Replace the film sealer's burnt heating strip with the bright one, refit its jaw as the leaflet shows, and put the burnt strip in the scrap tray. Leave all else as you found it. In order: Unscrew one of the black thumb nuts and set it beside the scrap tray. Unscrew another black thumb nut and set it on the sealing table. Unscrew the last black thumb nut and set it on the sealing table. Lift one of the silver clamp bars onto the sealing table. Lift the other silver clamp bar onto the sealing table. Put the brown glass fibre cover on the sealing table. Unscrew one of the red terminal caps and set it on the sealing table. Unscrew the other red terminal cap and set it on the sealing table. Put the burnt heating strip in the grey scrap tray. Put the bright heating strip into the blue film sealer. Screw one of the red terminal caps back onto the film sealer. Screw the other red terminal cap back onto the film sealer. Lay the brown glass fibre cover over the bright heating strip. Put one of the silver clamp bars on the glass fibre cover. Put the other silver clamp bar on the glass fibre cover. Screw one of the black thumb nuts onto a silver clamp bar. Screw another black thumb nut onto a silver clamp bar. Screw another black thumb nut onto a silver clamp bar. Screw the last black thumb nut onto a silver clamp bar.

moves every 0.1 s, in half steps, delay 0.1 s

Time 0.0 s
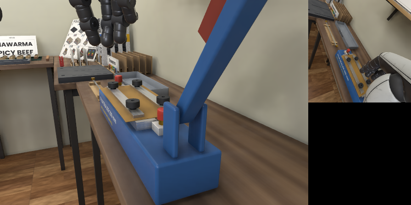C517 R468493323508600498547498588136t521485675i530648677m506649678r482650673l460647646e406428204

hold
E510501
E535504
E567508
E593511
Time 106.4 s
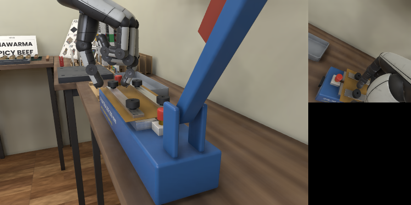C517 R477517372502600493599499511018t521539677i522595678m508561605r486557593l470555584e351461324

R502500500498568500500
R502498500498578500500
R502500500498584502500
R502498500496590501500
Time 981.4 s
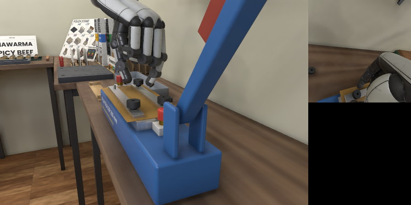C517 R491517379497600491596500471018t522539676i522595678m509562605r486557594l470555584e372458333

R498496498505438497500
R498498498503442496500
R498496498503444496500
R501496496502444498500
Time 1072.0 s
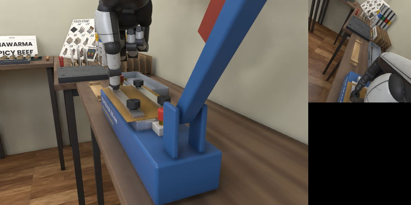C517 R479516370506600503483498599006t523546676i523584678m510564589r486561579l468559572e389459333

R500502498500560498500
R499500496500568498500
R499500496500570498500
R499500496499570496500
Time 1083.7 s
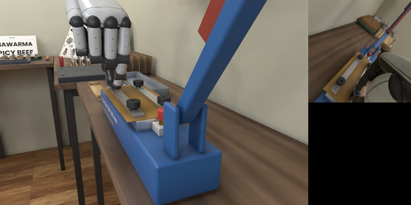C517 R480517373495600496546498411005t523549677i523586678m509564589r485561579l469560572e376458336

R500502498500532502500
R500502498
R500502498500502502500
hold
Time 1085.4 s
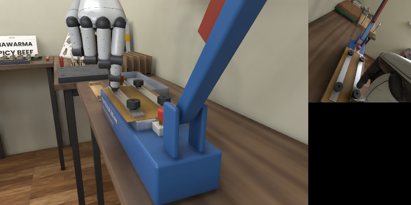C517 R481517373494600497523498403018t522539676i522595678m509561601r486559587l469555581e384459341

R498498498500484502500m500501503r500499504
R498498498500464502500r500501502
R498498498500440500500r500501502l501499501
R498498498500420498500m500500501
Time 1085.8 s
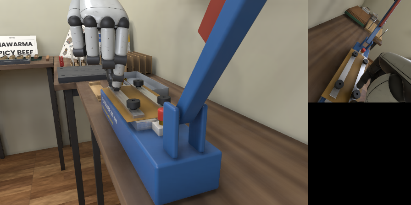C517 R481517373493600495541498409018t522539676i522595678m509562605r486557593l469556584e381458339

R498496500502410498500
R496496499502410498500
R496498499503412496500
R496498497503418496500
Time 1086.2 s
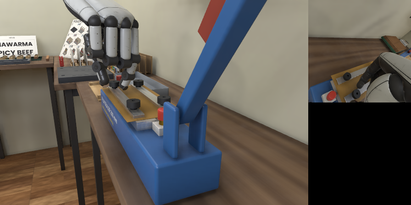C517 R479517373496600491588499453018t522539676i522595678m509561605r486557594l470555585e365458328

R498496498503426496500
R500496498503434496500
R500496498505442497500
R500498498504446499500
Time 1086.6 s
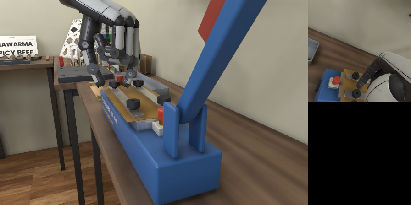C517 R478517373501600491600499505018t522539676i522595678m509561605r486557594l470555585e353460324

R500498498502446498500
R500498498502448498500
R500498500502448498500
R500498500504448499500
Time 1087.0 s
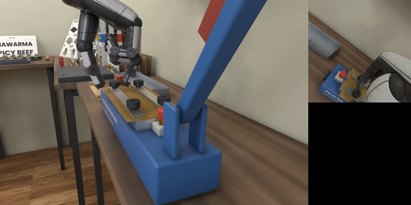C517 R477517372505600493590499544018t522539676i522595678m509561605r486557594l470555585e351460327

R500500498504444501500
R502500498502444500500
R502498500502442500500
R500500500502436502500
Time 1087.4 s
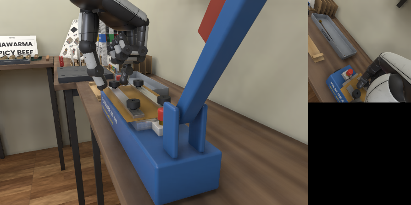C517 R477517371508600496565498576018t522539676i522595678m509561605r486557594l470555585e357459331

R500500500502430502500
R500500500502426502500
R500500500501420504500
R502500500499426504500
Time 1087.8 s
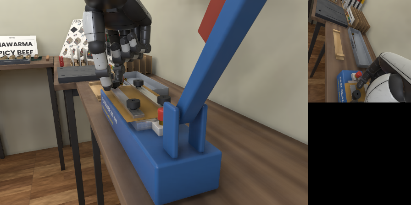C517 R477517370510600501516498599018t522539676i522595678m509561605r486557594l470555585e372458332

R502502500499440504500
R498500500499462504500
R498500500499482504500
hold
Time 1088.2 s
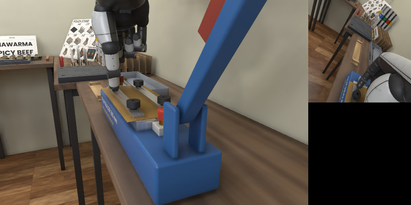C517 R478517369508600504478498597018t522539676i522595678m509561605r486557594l470555585e387459333

hold
hold
Rt500504500i500495500
hold
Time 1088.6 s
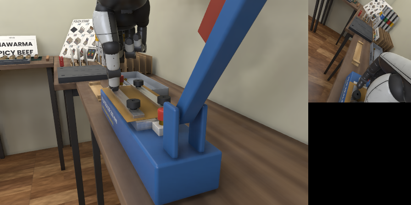C517 R478517369507600503477498597018t522539676i522594678m509561605r486557594l470555585e388459333

Ri500495500
Rt499503500i500495500
Rt499503500i500495500
Rt500503500i501494500
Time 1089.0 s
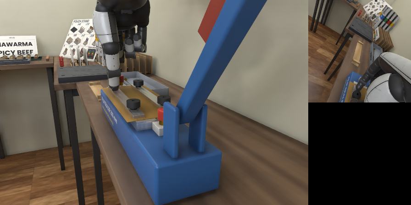C517 R478517369507600503477498597010t521544676i522587678m509561605r486557594l470555585e389459333

Rt500503500i500497500
Rt500503500i500500499
R500500498500510500500t500501500i500496499
R500500500500528500500t500504499i501491498m500500498r500500498l500501498
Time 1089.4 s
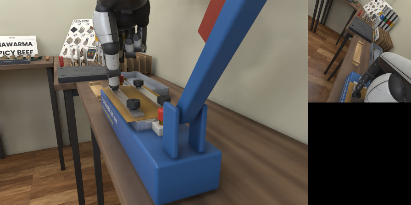C517 R478517370507600503478498598007t521546677i522586678m509562606r486557594l470555585e389459333

R498498500500550500500t501508498i502488497m500499495r500500496l501500496
R498498500500570498500t501509497r500500496l501501496
R498498498500580498500m500500495r500500496l501501496
R498498498501578496500m500500495r500500496l501501496
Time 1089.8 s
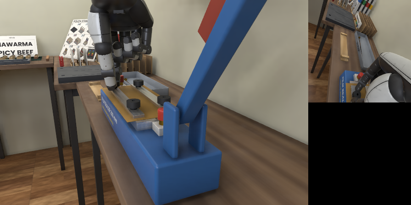C517 R478517371506600500519499598005t521546676i523584678m509561601r486557590l470556581e378458333

R498498498501574496500m500500496r500501496
R498496498501568496500t502508498m500500496r500501496l500500497
R498498498499562496500i501489497m500500496r500501496l500500497
R496498497498558498500m500500496r500501496l500501497
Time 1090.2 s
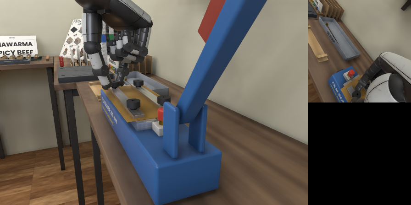C517 R478517372505600497566499575005t521546676i523584678m509562595r486558584l470557576e361458331

R496498499498556498500m500500496r499501497l500501497
R496498499498552498500
R496498499498552498500m500501497r499502498l500501498
R496498499498552498500
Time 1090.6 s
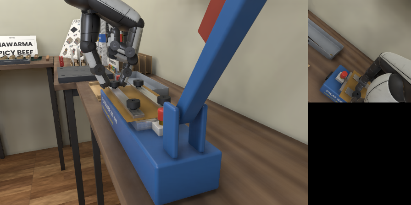C517 R478517372504600495591499542005t521547676i522585679m509562591r486559581l469558573e352460328

R496498499498554498500m500502498r500502499l500501499
R498498500498556500500
R498498500498556500500
R496500499498562502500
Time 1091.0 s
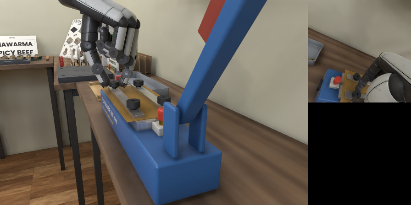C517 R478517373502600494600498507006t521547676i522585679m509564589r486560580l469559572e351460324

R496500499498572502500
R498500500498582502500
R498500500498586502500
R498500502498592502500
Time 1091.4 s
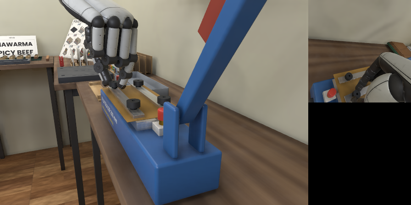C517 R479517373499600494586498448006t522547676i522585679m509564589r486561580l469559572e360459325

R498500502497592504500
R500500502497584504500
R500500502497568504500
R498500502499546504500
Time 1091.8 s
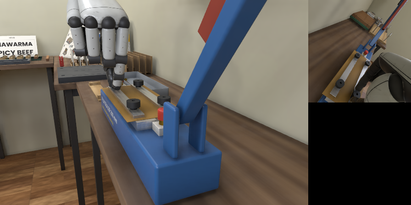C517 R481517373496600496537498407006t522547676i522585679m509564588r486561580l469559572e377458337

R498500502499522504500
R498500502499506504500
hold
hold
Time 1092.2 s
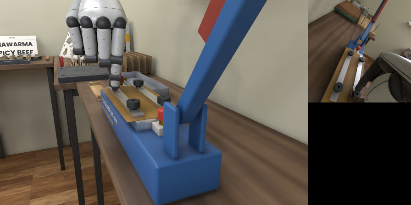C517 R481517373494600496523497403006t522547676i522585679m509564588r486561580l469559572e384459342

R498498500500500500500t500507498i502488496
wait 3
Rt500505499i501492498
Rt500502500i500498500
Rt500499500i500501500
Rt500499500
Rt500498499i500501499
Rt500497500i500502500
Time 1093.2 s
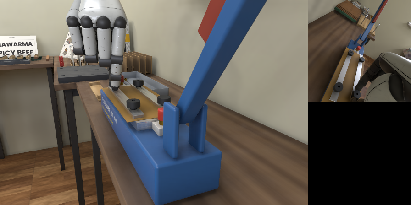C517 R481517373494600496523497403009t521545676i522587679m509564588r486561580l469559572e384459342

Rt500493500i499508499m500500503r500499502l500499502
Ri499509499m500498507l501498505
Rt500497501i499505500m500496508r500498509l502496506
Rm499500507r500498506l501498507
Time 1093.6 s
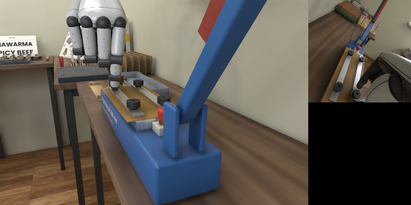C517 R481517373494600496523497403019t521539676i521595678m510562594r486559582l469557575e384459342

Rm499501506r500499503
R498500498m500501506r500500503l500501504
R498500498502496500500m500500503r500501504l500500503
R498498498502478500500m500500503r500500503
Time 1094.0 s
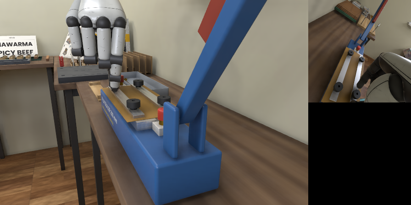C517 R481517373494600496523497403019t521539677i521595679m509562602r486558589l469556582e384459342

R498496498500458500500m500500503r500500503l501499502
R498496498500434500500r500499502
R498498498500416500500r500499502
R498498498502408498500
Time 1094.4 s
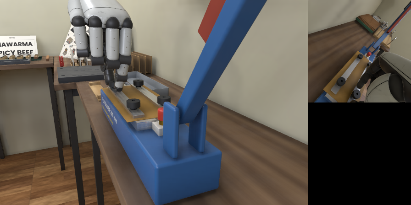C517 R480517373494600494558498418018t521539677i521595679m509562604r486558593l470555585e376458336

R498496498503408496500m499500501
R498496500503412496500
R498498500503420496500
R498498500503430496500
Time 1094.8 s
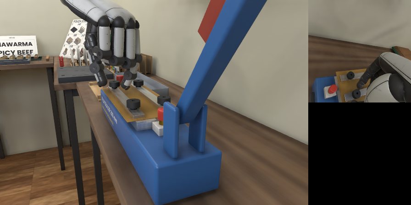C517 R479517373498600491596499472018t521539677i521595679m509561605r486557594l470555585e360459325

R498498498503438496500
R500498498503442496500
R500498498504446499500
R500496498504448499500
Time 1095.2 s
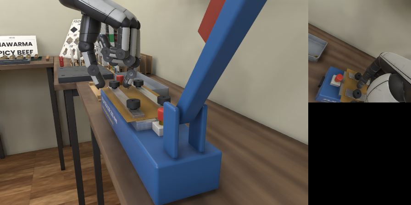C517 R478517373502600492598499518018t521539677i521595679m509561605r486557594l470555585e352460325

R500498498502446498500
R500498498502448498500
R500498498502448500500
R502500498502444500500
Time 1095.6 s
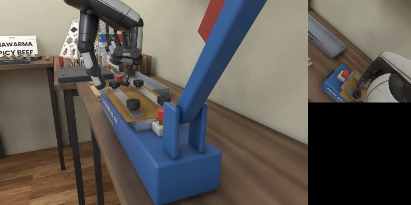C517 R477517372506600494584498555018t521539677i521595679m509561605r486557594l470555585e352460328

R502500498502444500500
R502498498502440500500
R500498498502434502500
R502500498502430502500
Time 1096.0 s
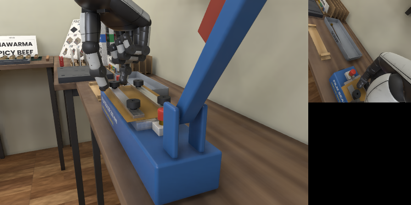C517 R477517371508600497551498586018t521539677i521595679m509561605r486557594l470555585e361458331

R502502500502424502500
R500502500501420504500
R500500500501428504500
R502498500499446504500
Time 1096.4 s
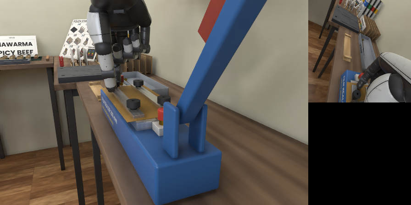C517 R478517370509600502497498600018t521539677i521595679m509561605r486557594l470555585e379458333

R500498500499468504500
hold
hold
R500500500500500502500t500503500i500497500
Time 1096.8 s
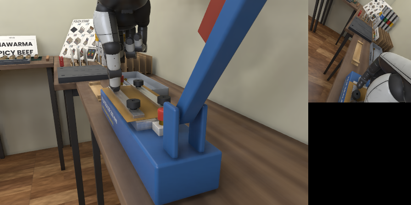C517 R478517369507600504477498597018t521539677i521595679m509561605r486557594l470555585e389459333

Rt500506500i500493500
Rt500506500
Rt500505500i500493500
Rt500505500i501493500
